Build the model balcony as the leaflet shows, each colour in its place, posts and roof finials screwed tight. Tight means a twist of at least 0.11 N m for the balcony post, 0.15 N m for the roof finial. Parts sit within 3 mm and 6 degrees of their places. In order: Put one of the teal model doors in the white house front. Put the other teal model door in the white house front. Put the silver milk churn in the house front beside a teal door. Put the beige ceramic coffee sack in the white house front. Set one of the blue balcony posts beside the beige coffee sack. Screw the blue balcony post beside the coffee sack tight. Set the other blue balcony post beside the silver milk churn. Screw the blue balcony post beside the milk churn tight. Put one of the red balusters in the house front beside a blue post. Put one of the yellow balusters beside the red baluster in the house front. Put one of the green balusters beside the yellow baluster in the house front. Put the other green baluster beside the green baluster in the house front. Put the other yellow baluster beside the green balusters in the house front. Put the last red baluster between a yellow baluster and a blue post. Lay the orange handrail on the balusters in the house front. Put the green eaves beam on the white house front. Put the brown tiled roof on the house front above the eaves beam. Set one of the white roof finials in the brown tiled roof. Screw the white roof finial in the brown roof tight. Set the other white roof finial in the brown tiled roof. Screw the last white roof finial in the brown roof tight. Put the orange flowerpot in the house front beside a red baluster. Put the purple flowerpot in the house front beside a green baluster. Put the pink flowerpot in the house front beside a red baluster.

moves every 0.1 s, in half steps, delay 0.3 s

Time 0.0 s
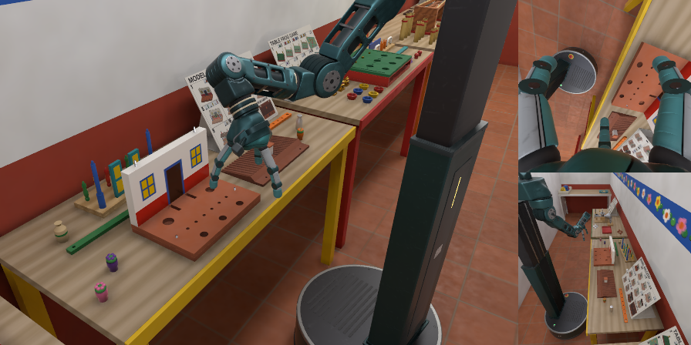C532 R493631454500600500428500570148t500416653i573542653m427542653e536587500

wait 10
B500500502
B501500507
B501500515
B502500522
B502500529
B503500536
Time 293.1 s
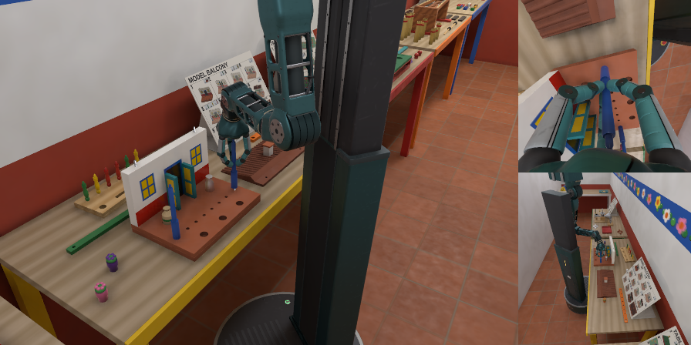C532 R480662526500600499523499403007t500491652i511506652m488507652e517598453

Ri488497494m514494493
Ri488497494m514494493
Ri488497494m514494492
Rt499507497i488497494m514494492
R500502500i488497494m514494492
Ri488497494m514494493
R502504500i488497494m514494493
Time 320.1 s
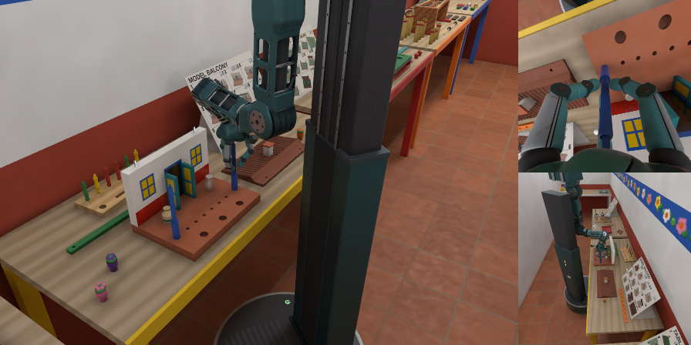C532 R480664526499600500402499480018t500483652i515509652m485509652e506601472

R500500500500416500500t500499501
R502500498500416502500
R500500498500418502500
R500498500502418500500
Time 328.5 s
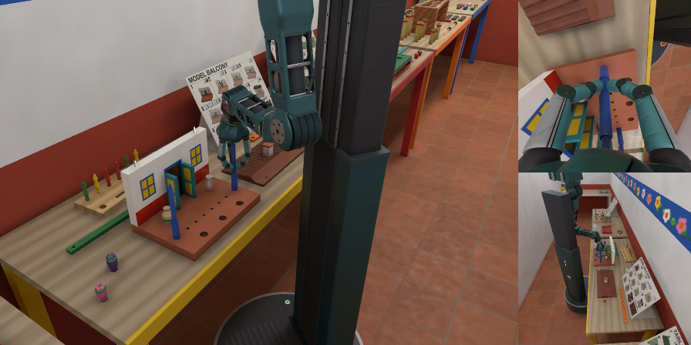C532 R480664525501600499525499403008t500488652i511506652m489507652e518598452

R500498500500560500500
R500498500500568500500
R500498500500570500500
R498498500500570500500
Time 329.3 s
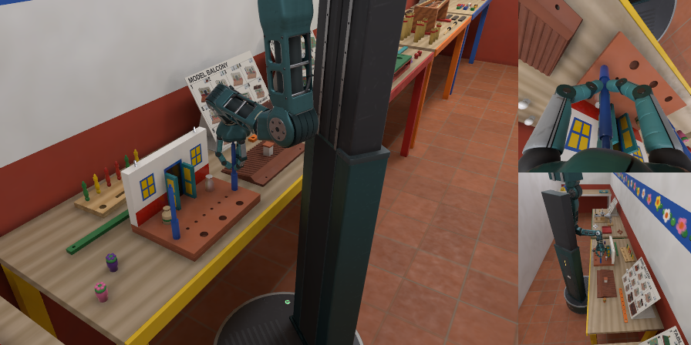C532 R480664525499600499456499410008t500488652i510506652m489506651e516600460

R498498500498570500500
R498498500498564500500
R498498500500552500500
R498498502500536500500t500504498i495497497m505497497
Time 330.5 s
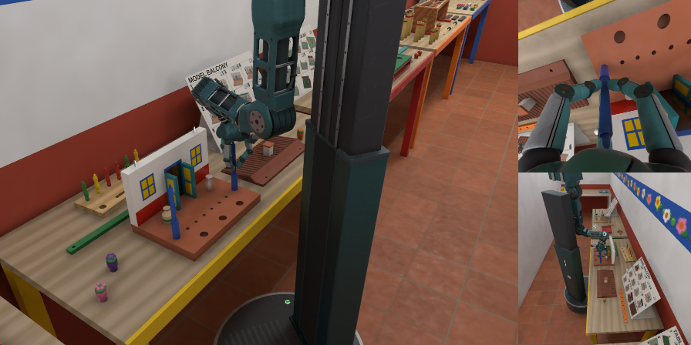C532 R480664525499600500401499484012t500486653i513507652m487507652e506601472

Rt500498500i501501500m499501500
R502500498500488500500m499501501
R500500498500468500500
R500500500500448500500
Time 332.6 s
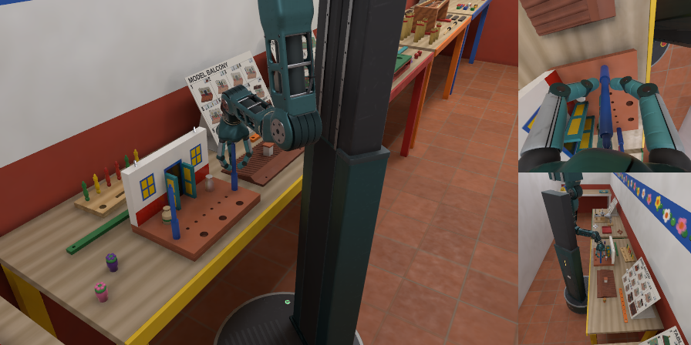C532 R480664525501600499525499403020t500481652i516509652m484509653e518598452

Rt500505500i495497500m501500500
Rt500500499i498499500m500500499
R500502500500510500500t500503498i495497497m507496496
R500502500500526500500t500506496i492495494m511493494
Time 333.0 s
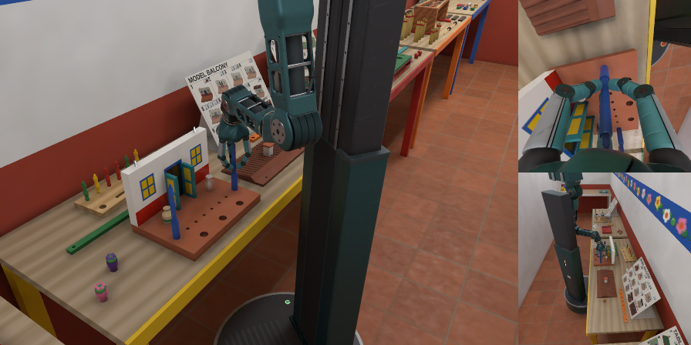C532 R480664525501600499525499403011t500487653i512507653m488507653e518598452

R500500498498544500500t500507497
R500500500500560500500m509495495
R500500500500568500500i493496496
R500500500500570500500m509494495
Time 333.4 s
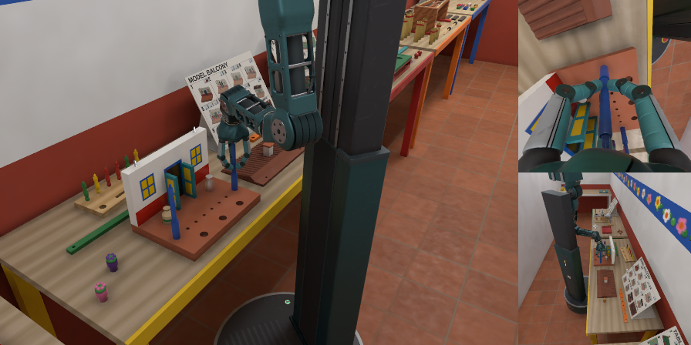C532 R480664525500600499516499401008t500487652i511506653m489506653e518598453

R498500500500570500500t500508496i491495495m510494494
R498500500500570500500i490494495m511493494
R498500502500572500500i491495496m510494495
R498500502498570500500t500506497i492496496m509494495
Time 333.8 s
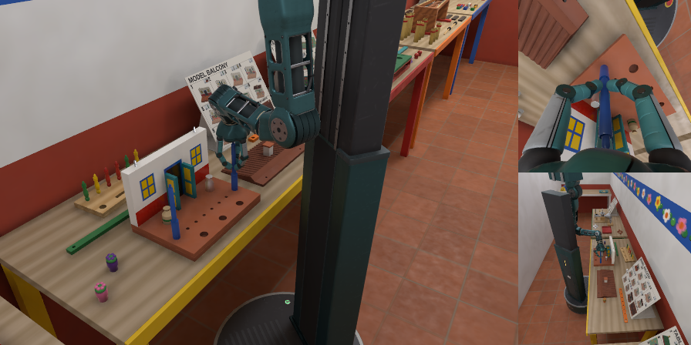C532 R480664525499600499468499405008t500488652i511506652m489506653e517599459

R500500500498570500500t500507497i491495495m510494495
R500500500500572500500t500508496i490494494m511493494
R498500500500564498500m512493494
R500500502498552498500t500506497i493496496m508495495
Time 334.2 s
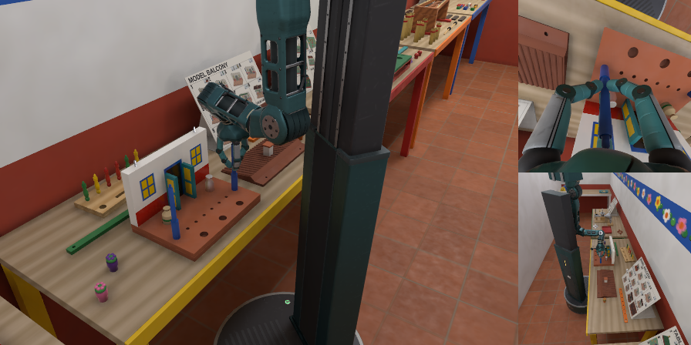C532 R480664525499600499424498435008t500488652i511506652m489506653e512601465

R500500502498534500500t500507497i492495496m509494495
R500500500500516500500t500508496i491494494m510493494
Ri489494494m511493494
Rt500507497i491495495m510494495
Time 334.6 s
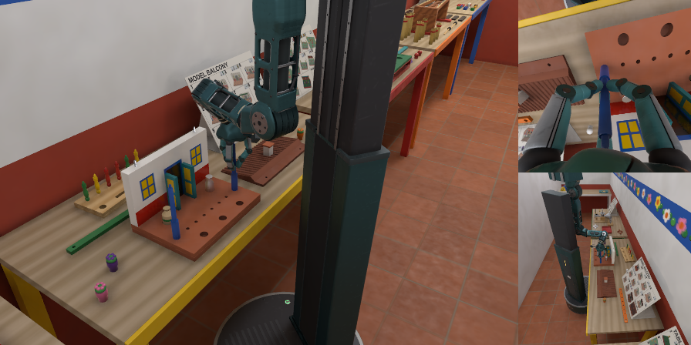C532 R480664525499600500403499477008t500488652i511506652m490506653e507601471

Rt500506497i493496496m508494496
hold
hold
Rm508494495
R500502500
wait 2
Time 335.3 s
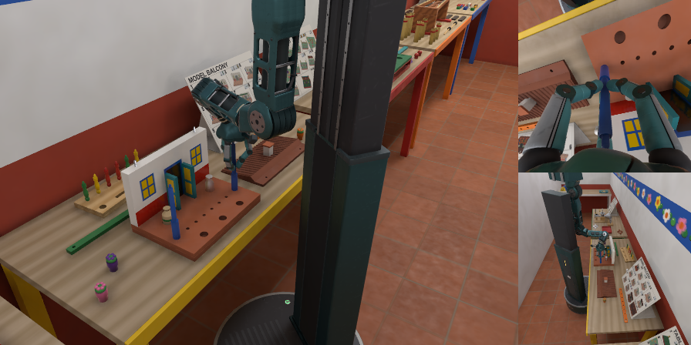C532 R480664525499600500401499484008t500488652i511506652m489506653e506601472

Rt500505498i494496497m506495497
Rt500502499i498499499m502498499
Rt500499500i501500500m499500500
Rt500499500i501501500m499501500
Rt500498500i502501500m498501500
Rt500497500i502501500m498501500
Rt500495500i504502500m496502500
hold
Ri502501500
hold
R500500500500496500500
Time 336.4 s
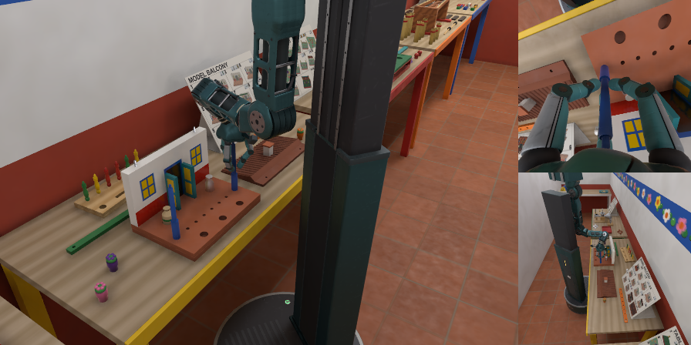C532 R480664525499600500401499484015t500484652i514508652m486508653e506601472

R500500500500478500500
R500500500500458500500
R500498500500438500500
R500500498500422500500
R500500500500416502500
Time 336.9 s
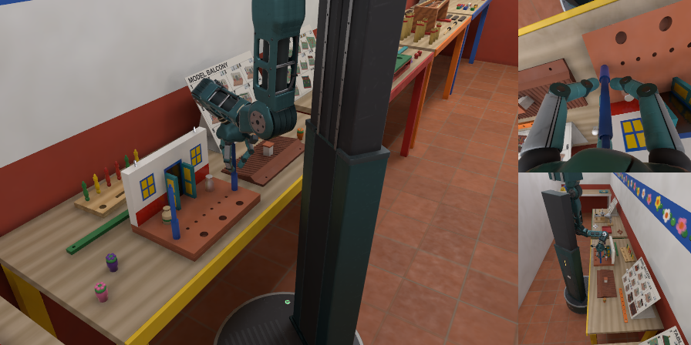C532 R480664525499600500402499480020t500481652i516509652m484509653e507601471

R500500500500416502500
R500498500502416500500
R500498500502416500500
R502500500500416500500
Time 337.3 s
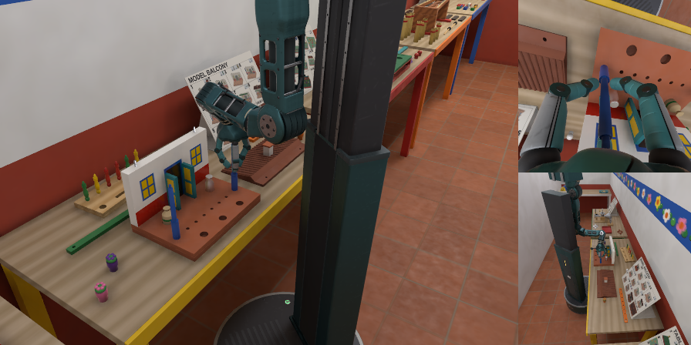C532 R480664525499600498429498430020t500481652i516509652m484509653e512601465

R502500500500420502500
R502500500500432502500
R502500500502446500500
R500500500502470500500
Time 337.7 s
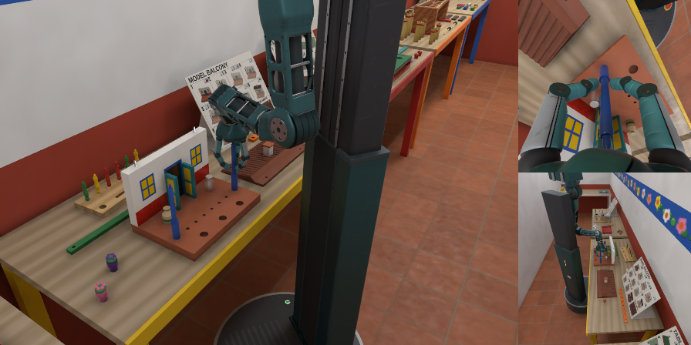C532 R480664525500600498485498401020t500481652i516509652m484509653e518599457

R500500502
hold
Rt500503500i498499500m503498499
Rt500505500i496498500m505497499
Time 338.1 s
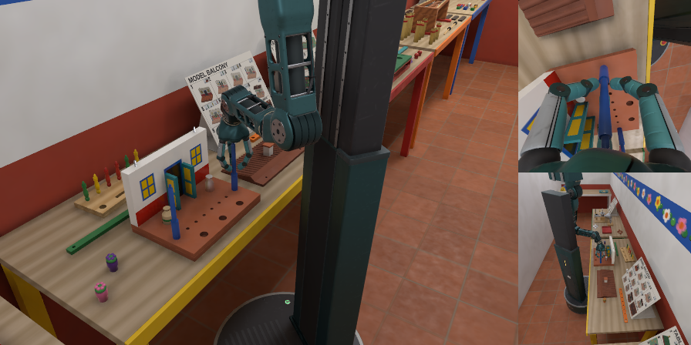C532 R480664525501600499524499403020t500481652i516509652m484509653e518598452

Rt500505500
Rt500505500i496498500m504498500
Rt500505500i496498500m499500500
Rt500505500i496497500
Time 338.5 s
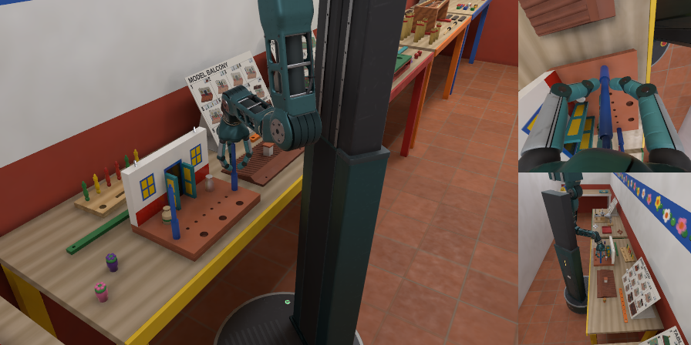C532 R480664525501600499525499403016t500484652i515508652m486508652e518598452

Rt500502499i497498498m504498498
Rt500504497i494496496m509495496
R500500498500502500500t500505496i492496495m511494495
R500500500500516500500m509495496
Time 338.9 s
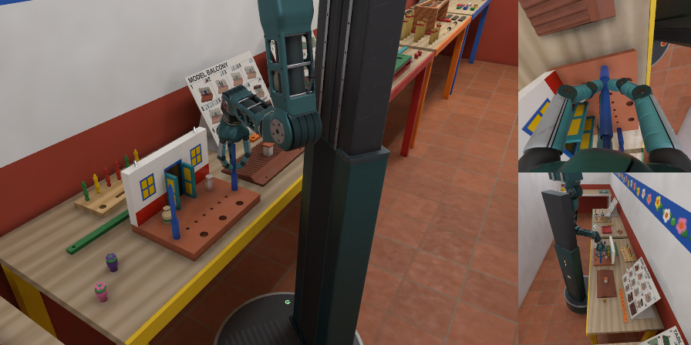C532 R480664526501600499525499403010t500488653i511507653m487508653e518598452

R500500500500536500500i493496496
R500500500500554500500
R500500500500564500500
R500498500500570500500
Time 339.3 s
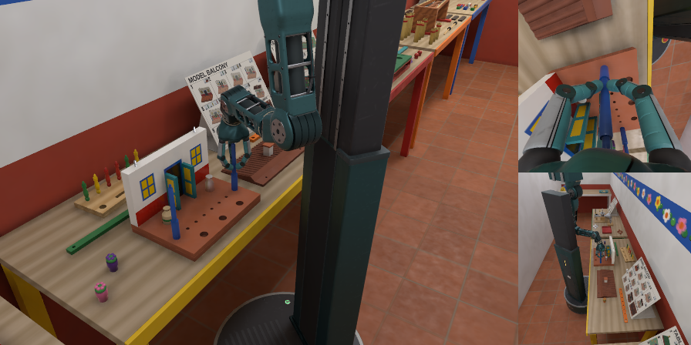C532 R480664525500600499520499402008t500488652i511506652m489507652e518598453

R500498500500572500500t500507497i492496495
R498500500500570500500i491495495m510494495
R498498500500570500500t500508496i490495494m511493494
R500498500500570500500
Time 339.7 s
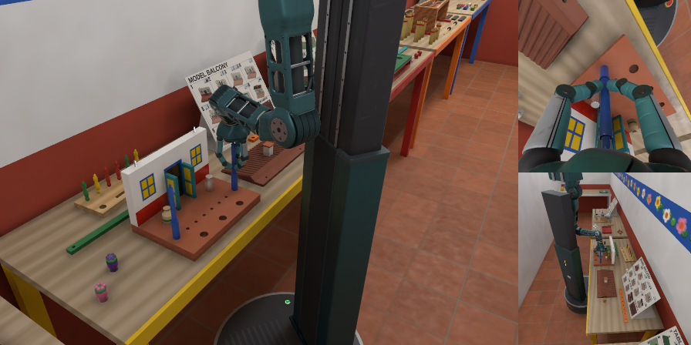C532 R480664525499600499474499403008t500488652i511506652m489507652e517599458

R500500500498570500500
R498500500498570500500
R498498500498568498500
R498498500500558498500
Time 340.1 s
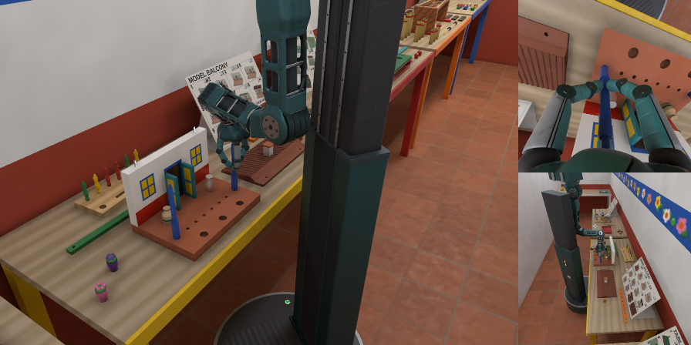C532 R481664525498600500424499435008t500489652i511506652m489506652e513601464

R498498502500544500500t500506497i492496496m508495496
R500498502498526500500t500502499i497499499m503498499
Rt500499500i501500500m499500500
R498500500500500500500t500499500m499501500
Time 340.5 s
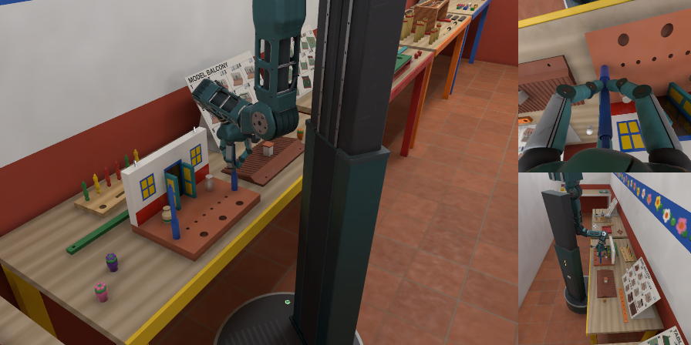C532 R480664525499600500403499476008t500488652i511506652m489506652e507601471

Rt500498500i501501500m498501500
R500500500t500498500i502501500m498501500
Rt500496500i504502500m497502500
hold
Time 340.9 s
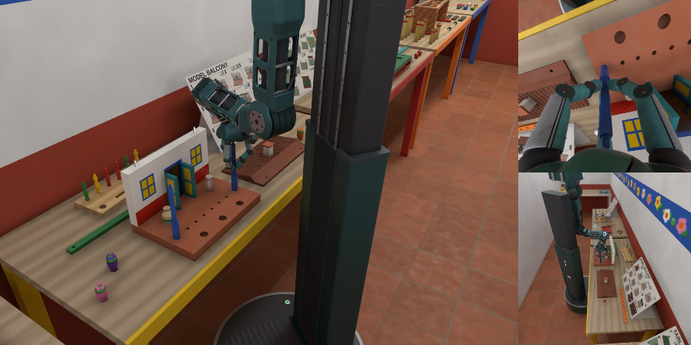C532 R480664525499600500401499484011t500487652i512507652m488507653e506601472

Ri502501500m498501500
Rt500499500
R500500500500496500500t500499500
R500500500500478500500
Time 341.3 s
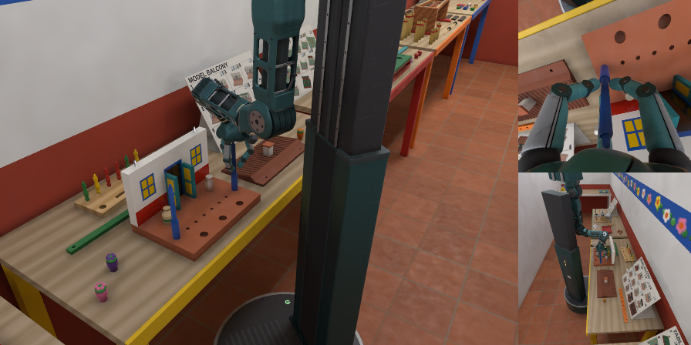C532 R480664525499600500401499483019t500483652i516509652m485509653e506601472

R500500500500458500500
R500500500500438500500m499500500
R500500500500424500500
R500500500500418502500
R500498500500416502500
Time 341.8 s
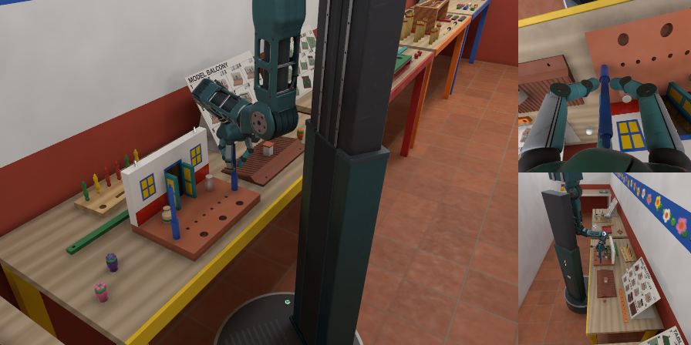C532 R480664526499600499405499467020t500482652i516509652m484509653e507601470

R500498500502416500500
R500500498502416500500
R502502498500416502500
R502500500500418502500
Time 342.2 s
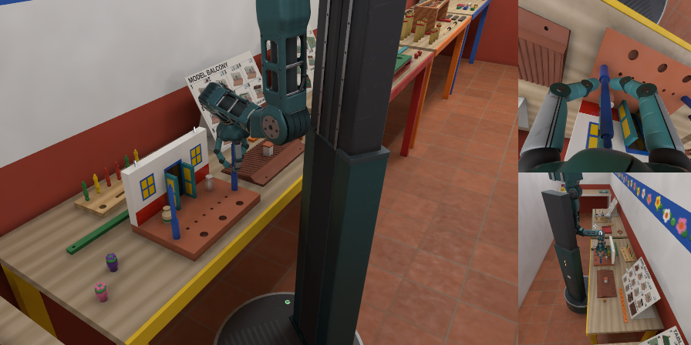C532 R480664526499600498441498419020t500482652i516509652m484509653e514600463

R502500500502430500500
R500500500502446500500
R500500500500470500500
hold
